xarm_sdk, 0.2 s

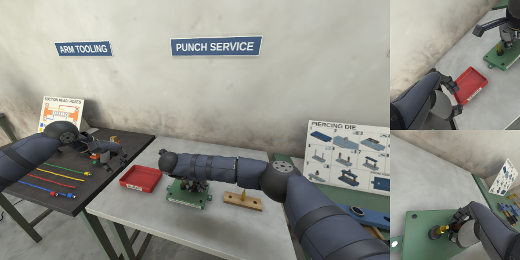R 574 37 47, 0 0 -100, 63 -78 0, 20, tips 15 30 124, 21 64 126, 4 65 125, -13 59 121, -28 61 110. L 556 341 163, 0 0 -100, -93 38 0, 30, tips 15 -24 124, 24 -70 126, 6 -69 125, -10 -40 66, -21 -39 60. Base. Camera 141 6 547, 89 5 -46, 6 -100 0
right.set_servo_cartesian([574.2, 37.2, 47.1, 179.9, 0.0, 39.1])
right.set_gripper_position(175)
right.move_thumb(14.8, 29.7, 124.2)
right.move_index(21.4, 64.2, 125.6)
right.move_middle(3.9, 64.7, 125.4)
right.move_ring(-12.7, 59.2, 121.4)
right.move_little(-28.0, 60.6, 109.5)
left.set_servo_cartesian([555.7, 340.8, 162.6, 179.9, -0.2, -112.3])
left.set_gripper_position(269)
left.move_thumb(14.7, -24.2, 124.0)
left.move_index(23.6, -69.7, 125.5)
left.move_middle(5.9, -69.4, 125.3)
left.move_ring(-10.4, -40.0, 66.2)
left.move_little(-20.9, -39.2, 59.5)
base.move(0.0, 0.0, 0.0)

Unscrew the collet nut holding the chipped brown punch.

right.set_servo_cartesian([574.6, 36.2, 47.3, 179.9, 0.0, 67.0])
right.set_gripper_position(42)
right.move_thumb(16.4, 43.9, 120.6)
right.move_index(21.0, 57.1, 123.8)
right.move_middle(4.2, 60.8, 124.2)
right.move_ring(-12.7, 59.1, 121.5)
left.set_servo_cartesian([556.0, 340.5, 162.5, 179.9, -0.1, -112.3])
left.set_gripper_position(270)
left.move_thumb(14.7, -23.8, 124.3)
left.move_index(23.6, -69.6, 125.1)
left.move_middle(5.8, -69.6, 125.4)
left.move_ring(-10.6, -40.1, 66.3)
left.move_little(-20.3, -39.2, 59.6)
